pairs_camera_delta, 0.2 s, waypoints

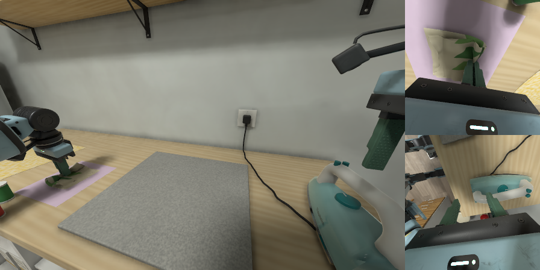R 243 50 165, 0 94 35, 28 -33 90, 61. L -508 136 499, -7 89 46, -95 -20 23, 2. Camera 320, 0 -94 -34

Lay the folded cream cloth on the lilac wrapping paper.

R: position x=+0 y=+0 z=+0 | L: position x=-3 y=+4 z=+2 rotation rx=+0.1 ry=+0.0 rz=+0.0 grip=+2
